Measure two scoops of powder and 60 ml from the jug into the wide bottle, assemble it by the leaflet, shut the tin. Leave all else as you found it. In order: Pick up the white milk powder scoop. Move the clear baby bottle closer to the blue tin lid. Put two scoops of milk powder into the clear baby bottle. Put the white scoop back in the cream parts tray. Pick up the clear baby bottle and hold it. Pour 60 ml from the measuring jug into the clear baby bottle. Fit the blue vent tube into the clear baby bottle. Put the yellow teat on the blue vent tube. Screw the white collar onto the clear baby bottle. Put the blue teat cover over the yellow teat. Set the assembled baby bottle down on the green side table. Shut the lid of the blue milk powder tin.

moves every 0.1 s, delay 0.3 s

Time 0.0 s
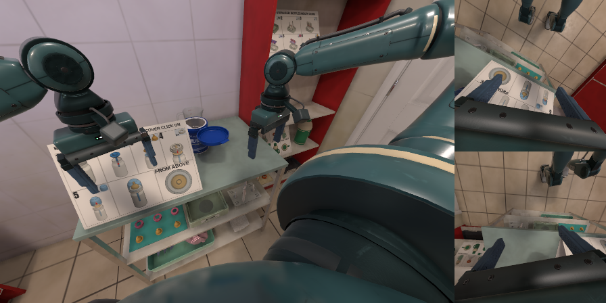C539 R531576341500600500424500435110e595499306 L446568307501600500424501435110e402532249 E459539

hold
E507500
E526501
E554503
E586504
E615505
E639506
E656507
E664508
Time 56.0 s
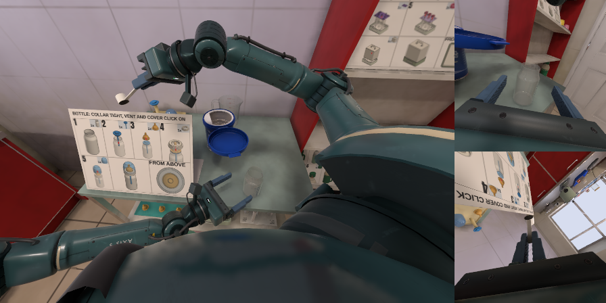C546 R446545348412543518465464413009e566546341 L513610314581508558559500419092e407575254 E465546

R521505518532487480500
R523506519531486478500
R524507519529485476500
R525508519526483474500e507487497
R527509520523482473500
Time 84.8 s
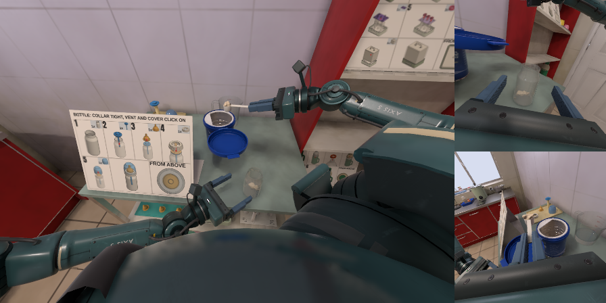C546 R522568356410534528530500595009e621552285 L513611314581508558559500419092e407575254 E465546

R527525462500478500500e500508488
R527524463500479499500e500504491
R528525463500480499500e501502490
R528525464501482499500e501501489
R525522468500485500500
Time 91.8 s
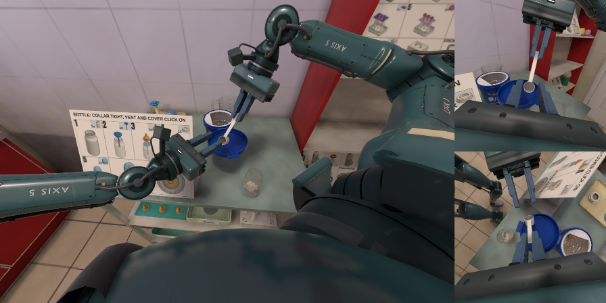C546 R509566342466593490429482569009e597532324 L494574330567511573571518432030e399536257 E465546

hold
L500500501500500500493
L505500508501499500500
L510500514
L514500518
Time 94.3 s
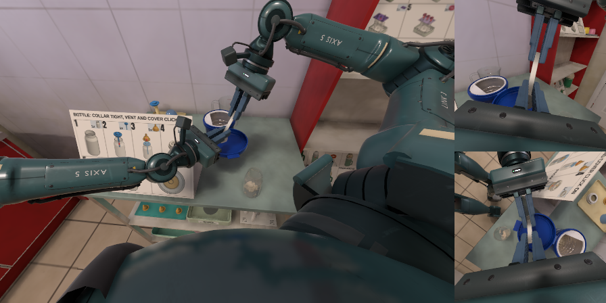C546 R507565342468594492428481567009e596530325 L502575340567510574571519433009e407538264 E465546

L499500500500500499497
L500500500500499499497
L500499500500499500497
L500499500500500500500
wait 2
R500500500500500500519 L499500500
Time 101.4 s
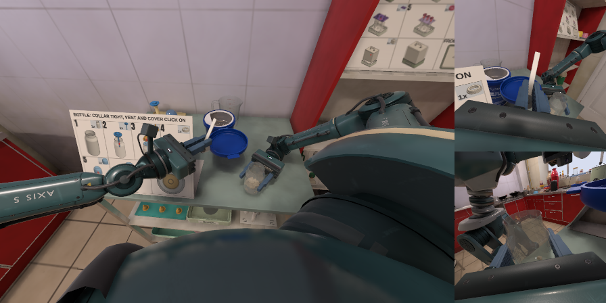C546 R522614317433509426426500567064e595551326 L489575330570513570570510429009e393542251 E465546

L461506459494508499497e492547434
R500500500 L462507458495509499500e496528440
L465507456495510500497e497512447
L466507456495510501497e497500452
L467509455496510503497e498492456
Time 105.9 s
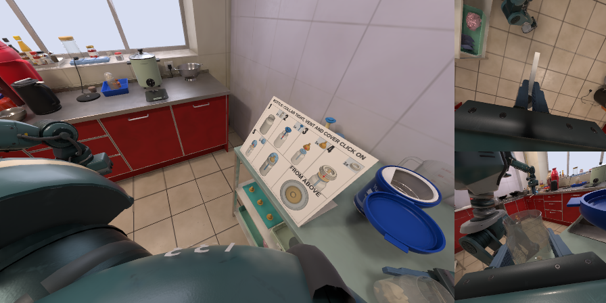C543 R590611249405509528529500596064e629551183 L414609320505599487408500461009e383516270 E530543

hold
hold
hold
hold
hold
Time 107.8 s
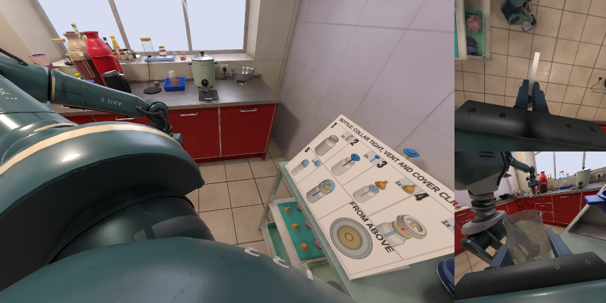C542 R592611218420509559559500581064e606551143 L450610345501599486400500495009e404516308 E550542

B512538445
B512538445
B512539444
B511538445
B511537447
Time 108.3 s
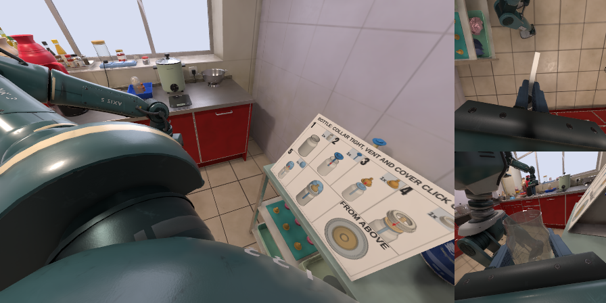C542 R592611218420509559559500581064e604551143 L450610345501599486400500495009e405516312 E550542

B510535449
B510533452
B509531455
B508528459
B507526463
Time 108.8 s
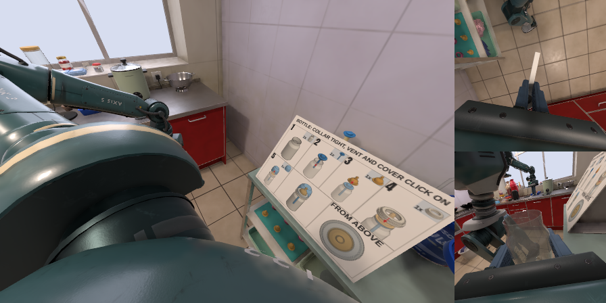C542 R592611218420509559559500581064e606551143 L450610345501599486400500495009e404516308 E550542

B506522468
B505518474
B504514479
B503511485
B501507491
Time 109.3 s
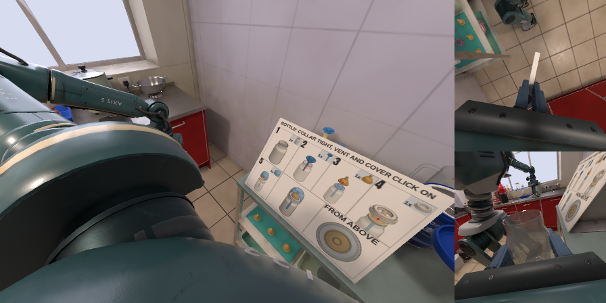C542 R592611218420509559559500581064e605551143 L450610345501599486400500495009e405516310 E550542

B500503496
B498503495
B497506489
B494512482
B492517474
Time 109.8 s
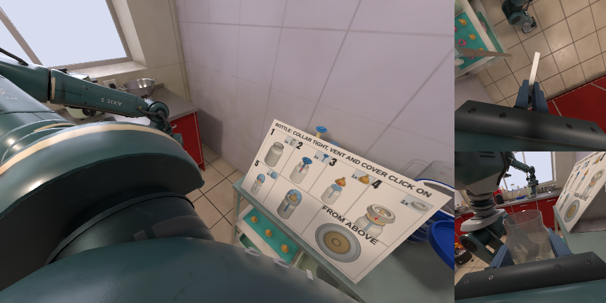C542 R592611218420509559559500581064e606551143 L450610345501599486400500495009e405516308 E550542

B490521468
B489525462
B487528456
B485532450
B484534447
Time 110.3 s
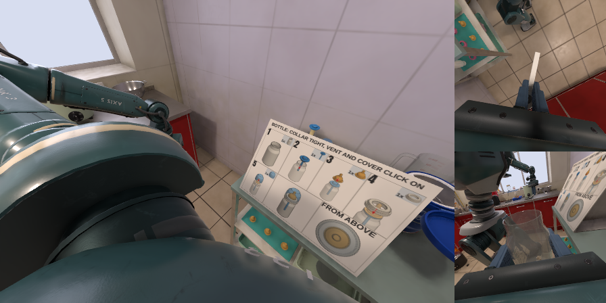C542 R592611218420509559559500581064e606551143 L450610345501599486400500495009e404516308 E550542

B484536444
B483538441
B483539440
B483540439
B483539439
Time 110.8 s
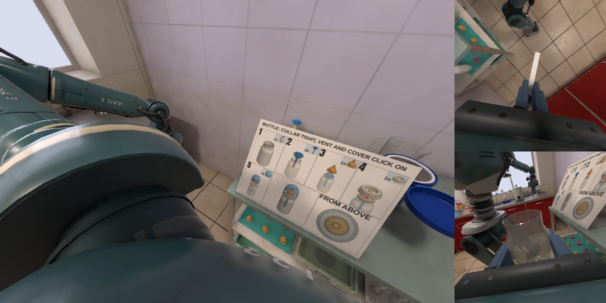C542 R592611218420509559559500581064e606551143 L450610345501599486400500495009e404516308 E550542

B483538440
B483537442
B484536444
B485534448
B486531453
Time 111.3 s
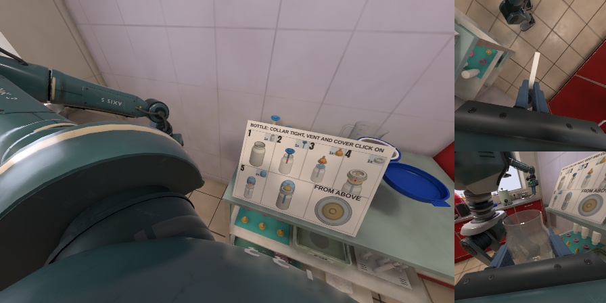C542 R592611218420509559559500581064e606551143 L450610345501599486400500495009e404516308 E550542

B487527458
B489523463
B491519469
B492515476
B494511483
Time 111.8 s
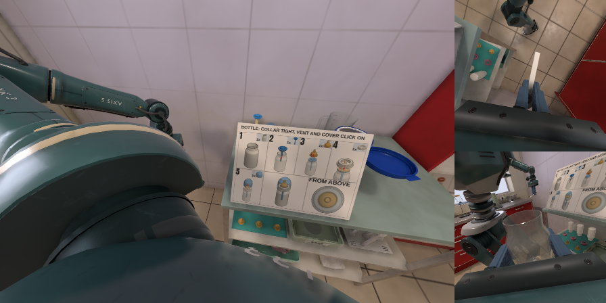C542 R592611218420509559559500581064e603551142 L450610345501599486400500495009e404516310 E550542

B497506490
B499503495
B496504493
B491509484
B486514472
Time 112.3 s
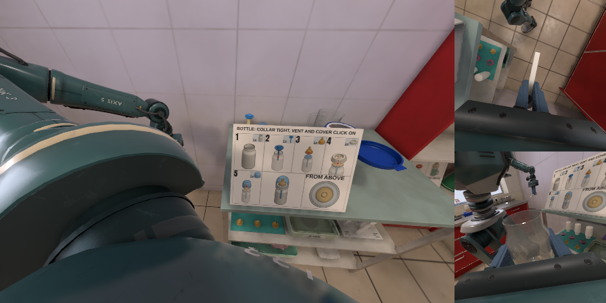C542 R592611218420510559559500581064e606551143 L450610345501599486400500495009e405516308 E550542

B481520462
B477525454
B473529446
B470533439
B468536434
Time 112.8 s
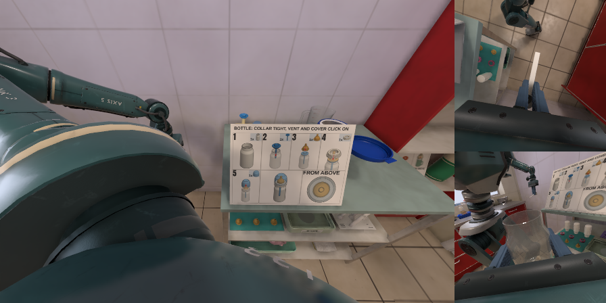C542 R592611218420509559559500581064e606551143 L450610345501599486400500495009e404516308 E550542

B467538430
B466539428
B465540426
B464540427
B465539428
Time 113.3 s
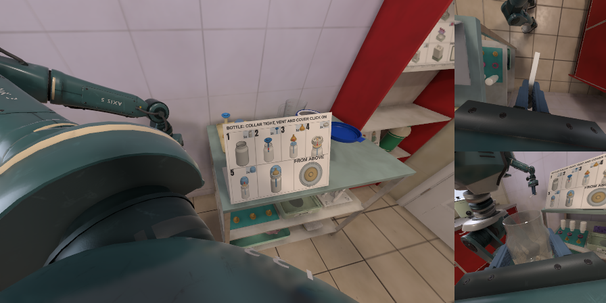C542 R592611218420509559559500581064e606551143 L450610345501599486400500495009e404516308 E550542

B467537431
B469534435
B472531442
B475527449
R500500500500499500500 B479523457
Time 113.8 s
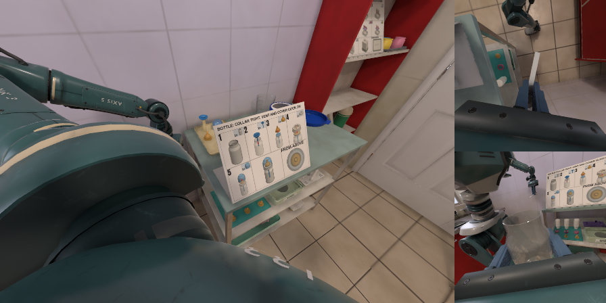C542 R592611218420509559559500580064e606551143 L450610345501599486400500495009e405516308 E550542

B483518466
B488513476
B493507486
B497503494
B498503494
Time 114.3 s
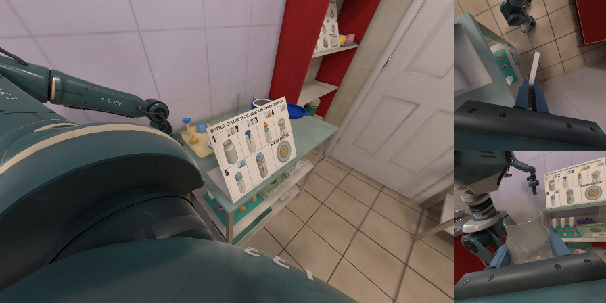C542 R592611218419509559559500581064e606551143 L450610345501599486400500495009e405516308 E550542

B495507487
B491513478
B487519470
B484523463
B482527457
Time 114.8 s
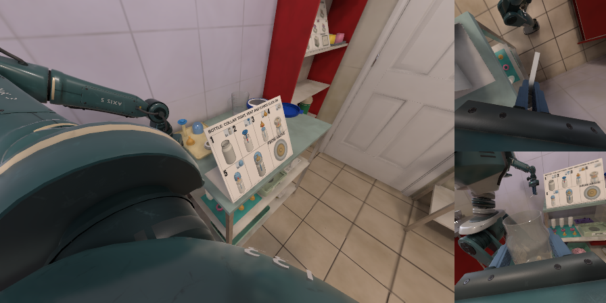C542 R592611218419509558559500581064e606551143 L450610345501599486400500495009e404516308 E550542

B480530451
B478533445
B477536442
B476538439
B475540436
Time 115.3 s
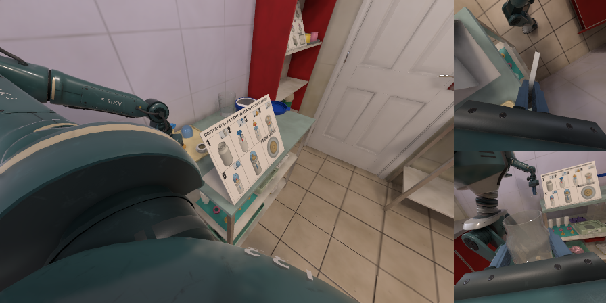C542 R592611218419509558559500581064e606551143 L450610345501599486400500495009e404516308 E550542

B474540435
B474540435
B475539436
B476538439
B477535442
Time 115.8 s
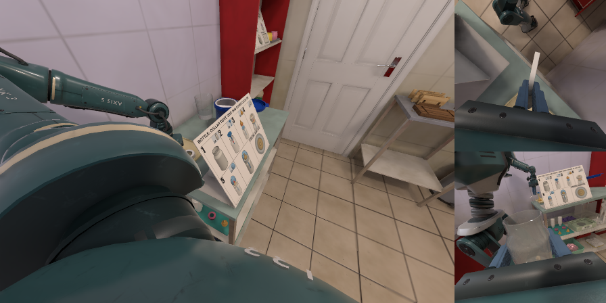C542 R592611218419509558559500581064e606551143 L450610345501599486400500495009e404516308 E550542

B479533446
B481530451
B483526457
B485522464
R501500500 B488517471
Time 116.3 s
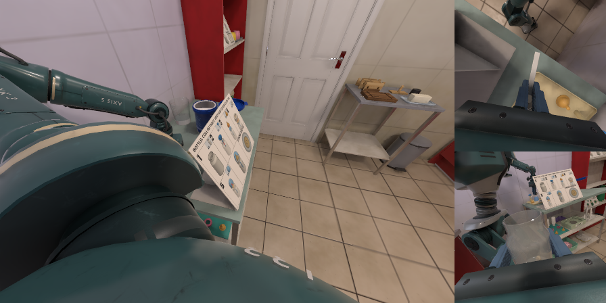C542 R592611218419509559559500581064e606551143 L450610345501599486400500495009e405516308 E550542

B491513478
B494508487
B497503495
hold
hold
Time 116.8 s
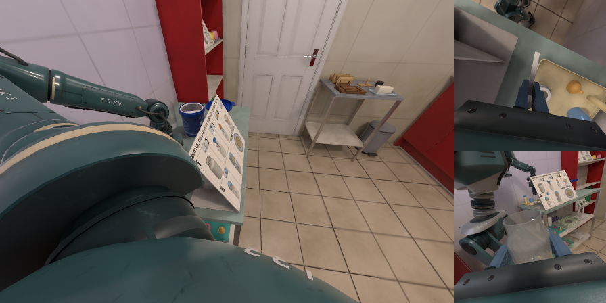C542 R592611218419509558559500581064e606551143 L450610345501599486400500495009e405516308 E550542

hold
hold
hold
B498505494
B494513483
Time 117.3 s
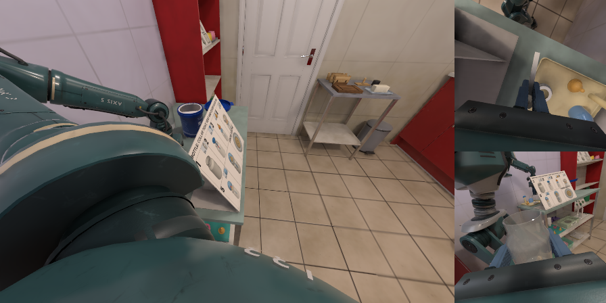C542 R592611218419509558559500581064e606551143 L450610345501599486400500495009e404516308 E550542

B490522473
B489525470
B490523473
B493516481
B497507491
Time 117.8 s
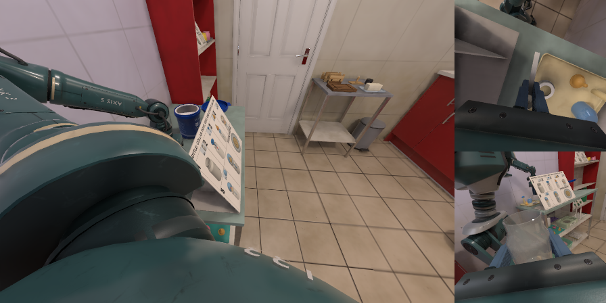C542 R592611218419509558559500581064e606551143 L450610345501599486400500495009e404516308 E550542

hold
hold
hold
hold
hold
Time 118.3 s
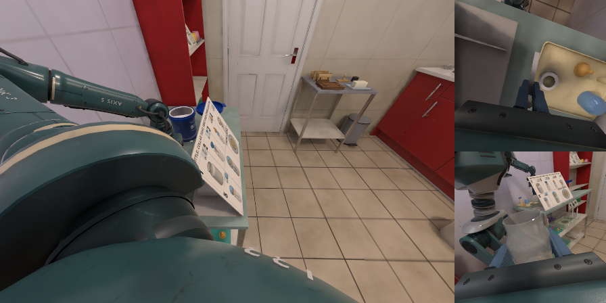C542 R592611218419509558559500581064e606551143 L450610345501599486400500495009e405516308 E550542

hold
L505510495500494500500
L510522490500489500500
L514533485500487500500
L515538484500488500500
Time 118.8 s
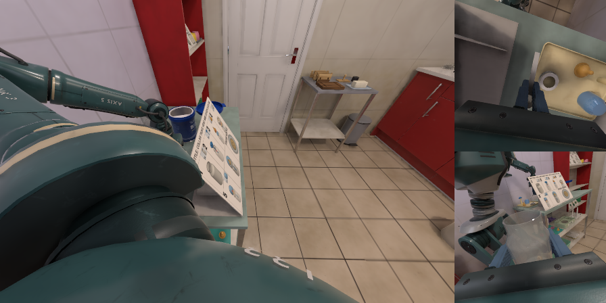C542 R592611218419509558559500581064e606551143 L450610345501599486400500494009e404516308 E550542

L512536488500493500500
L506529494500497500500
L502521498
L500515499
L500512500
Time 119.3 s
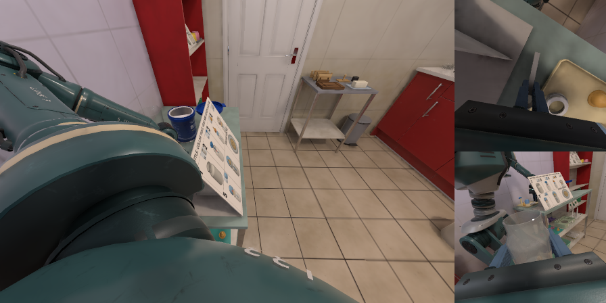C542 R592611218419509558559500581064e606551143 L456628338503599487403500476009e408521317 E550542

L500509500
L500505500
L500501500500500500519
hold
hold
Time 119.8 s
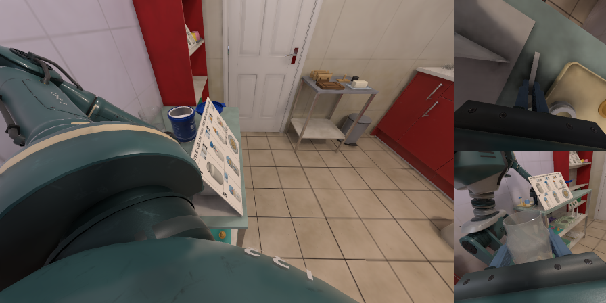C542 R592611218419509558559500581064e606551143 L456635338503599487403500475009e410525322 E550542

hold
hold
hold
L499489502
L498477505500499500500e493490486
L492468512501494501500e490486479
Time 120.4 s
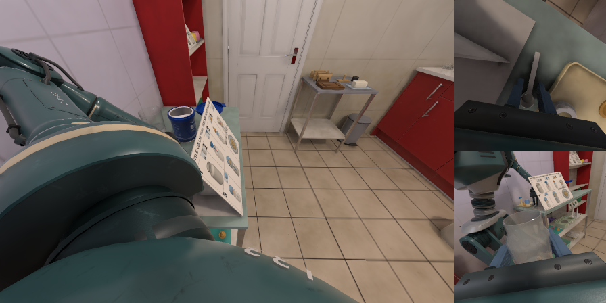C542 R592611218419509558559500581064e606551143 L457635338503599487403500475028e410525322 E550542

L484466521502487501522e491484477
L475473530503477502500e492487480
L470483535503470502500
L469488536504466502500
L470489534504466502500
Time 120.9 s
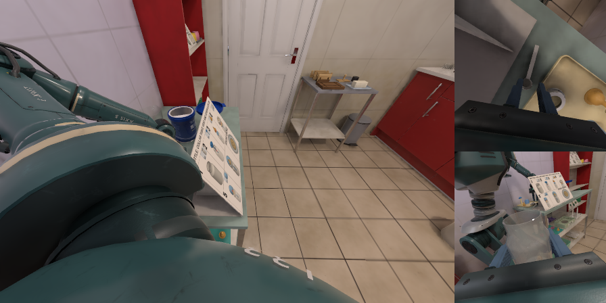C542 R592611218419509558559500581064e606551143 L453622343503599489406499466034e407519314 E550542

L472490532504466501500
L474490530505466501500
L475491529505466500500
L476491529505466499500e499501499
L477491527504466498500e499503500
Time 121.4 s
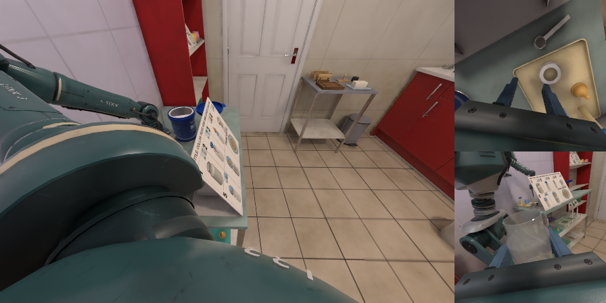C542 R592611218419509558559500581064e606551143 L437615361504600498441501419050e405516310 E550542

L477491526504466497500
L477491526504466497500
L477492526505466496500
L478492526505467495500
L478491527504467494500
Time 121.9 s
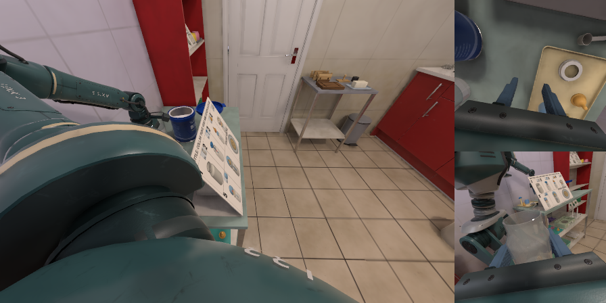C542 R592611218419509558559500581064e606551143 L425610376504599509501509400050e405516310 E550542

L478491527504467494500
L477491526505467494500
L476491527505467493500
L476490528505467491500
L475490529504467491500
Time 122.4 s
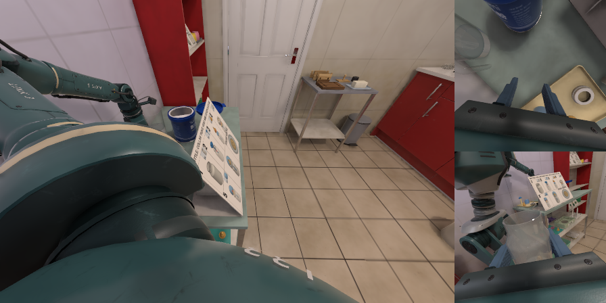C542 R592611218419509558559500581064e606551143 L413605390505598520560513421050e406517313 E550542

L475490529504469491500
L478491526504473492500
L483493520504479494500
L490497510502489497500
L496499503501496499500
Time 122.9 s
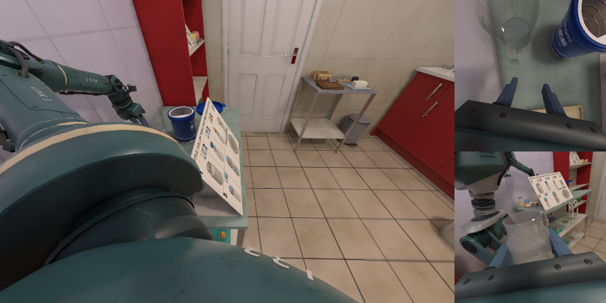C542 R592611218419509558559500581064e606551143 L400600405504595531595505471050e409522319 E550542

hold
hold
L498507504500500500492
L496514508
L497520511
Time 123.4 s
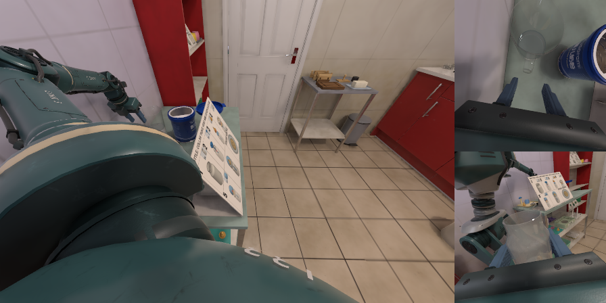C542 R592611218419509558559500581064e606551143 L395598410503594535600500491050e410524322 E550542

L497522512500500501500
L498522510
L500522509
L501521508
L501521508
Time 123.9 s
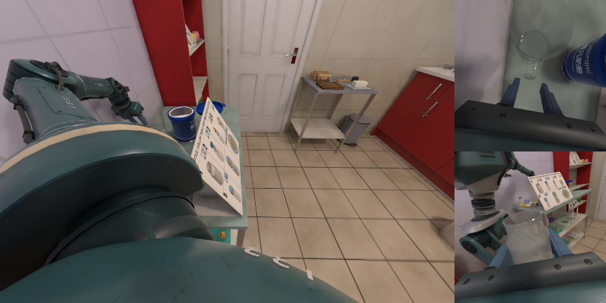C542 R592611218419509558559500581064e606551143 L394606414503594535600500491042e413531327 E550542

L500518507
L500514505
L500507503
hold
hold
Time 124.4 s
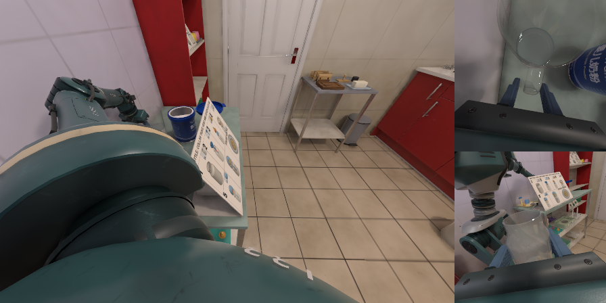C542 R592611218419509558559500581064e606551143 L394617418503594535600500491042e418541334 E550542

L500500500500500500460
L500500500500500500460
L500500500500500500464
hold
hold
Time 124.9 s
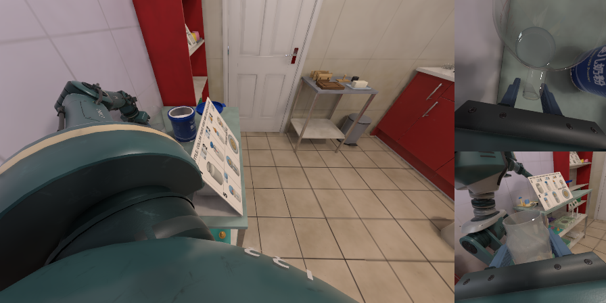C542 R592611218419509558559500581064e606551143 L394619419503594535600500491036e419542335 E550542

hold
hold
hold
R492496510500499500500 L500492500500499499500
R482492520 L501482500
R473488529500498500500 L501469500501500499500
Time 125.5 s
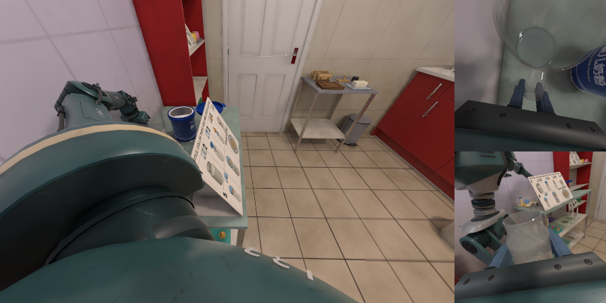C542 R592611218419509558559500581064e606551143 L394619419503594535600501491022e419542335 E550542

R469487534500498500500 L504460499502502499500
R467486538500497500500 L507454497503504500500
R467486538500497500500e512501519 L511453496503506500500e484478482
R466485537500497500500e513501524 L513453496502507499500
R466485538500497500500e513503526 L515454496502508499500
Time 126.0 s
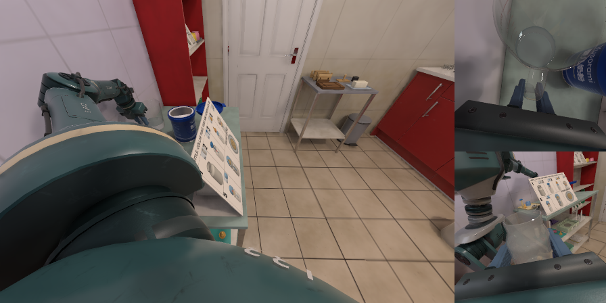C542 R580606232417510556556500583064e608551145 L395605418504594533599500490022e416537332 E550542

R466486538500497500500e513505530 L519456494503510500500
R466486538500497500500e513505534 L523456493503511500500
R466485538500497500500e512505538 L526458492503512499500
R466485538500497500500e511503543 L528461491502513499500
R466485538500497500500e509503545 L531463490502515500500
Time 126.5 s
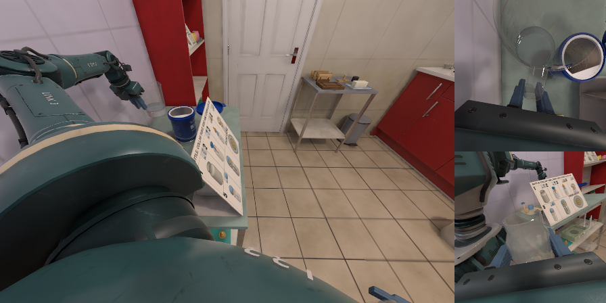C542 R562598252414510550550500586064e614553158 L404582415509594534597501474022e411526323 E550542

R466486538500497500500e506505547 L533464490502516500500
R466486538501497501500e503505549 L535467490503517500500
R466485539501497501500 L538469489503519500500
R466485539500497500500 L539472488503521500500
R466486539500498500500 L539474488502521500500
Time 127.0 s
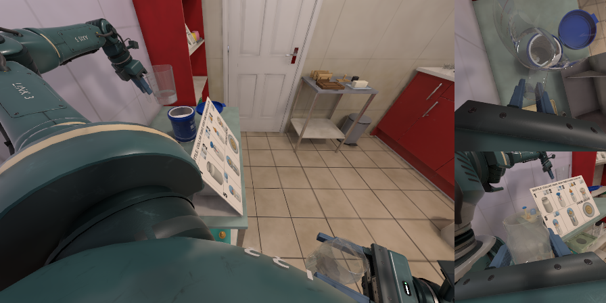C542 R544590272411509545545500589064e620555181 L420562410517593532586502450022e409519318 E550542

R466486539500498500500 L539477488502522500500
R466485539500498500500e486495551 L539480488502523500500
R466485539500497500500 L538483488502523499500
R466485539500497500500 L536485488502522500500
R467485539500498500500 L534487489502522500500
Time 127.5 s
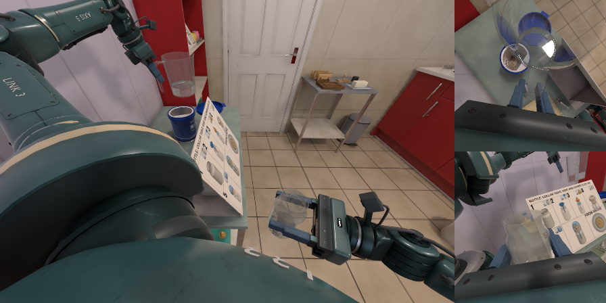C542 R525583292408509539540500592064e617556208 L440549404526593526560505420022e411515318 E550542

R466485539500498500500 L533489489502522500500
R467485539e469491543 L531492490502522500500
R467485538501499500500e467489540 L530493490502523500500
R472487533501499500500e469491533 L528494490502522500500
R478490526500499500500e475496523 L527495490501522500500
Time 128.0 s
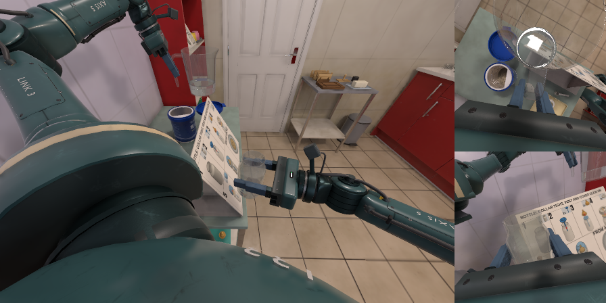C542 R507575313406509534534501594064e605553233 L459543398532593514522507403022e414516323 E550542

R489495515e485500513 L526497491501522501500
R497498505e496500503 L525498491501522501500
L524499491502522500500
L523499491501522500500
L521501492501522501500
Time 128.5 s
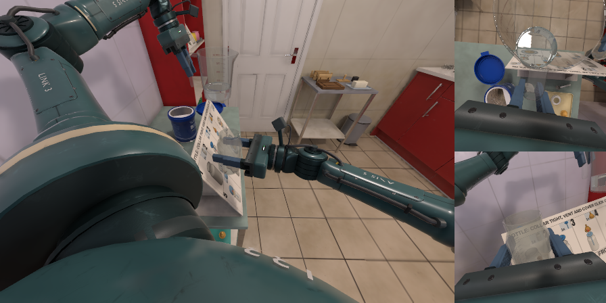C542 R496571326406509532533500595064e592550248 L472542393533594503484508402022e421515329 E550542

L520502492501522501500
L519503492501522501500
L518504493500522501500
L517506494500522501500
L515507494501522502500
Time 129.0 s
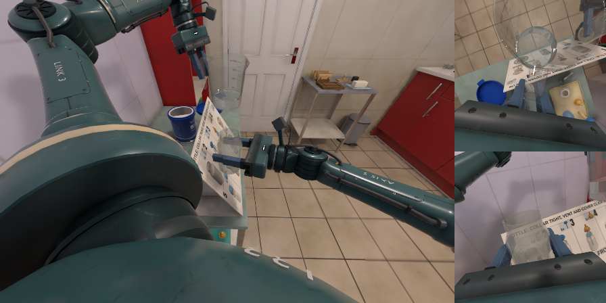C542 R496571326406509533533500594064e592550248 L485543388527596491441509419022e428511333 E550542

L514508494501522502500
L513510494500522501500
L511511495499521501500
L510511495500522502500
L510509495501522502500
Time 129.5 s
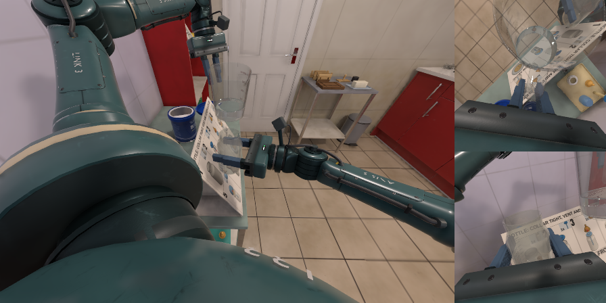C542 R496571326406509533533500594064e592550248 L494548385516597483413505451022e437507337 E550542

L510506494503520502500
L508498492508516503500
L506489489513511503500
L504480487516506502500
L502475487517502501500
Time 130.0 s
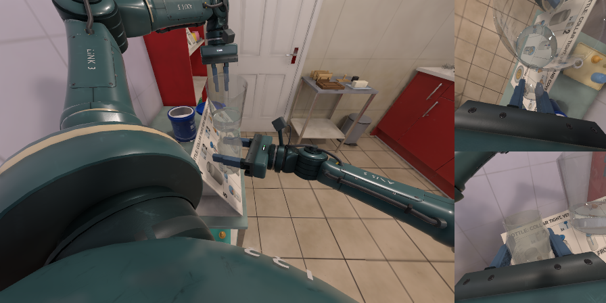C542 R496571326406509533533500594064e592550248 L498553383505598481401502484022e443506339 E550542

L501475486518500501500
L501477484517499501500
L501479483517500501500
L501480482517500501500
L501481481516500501500
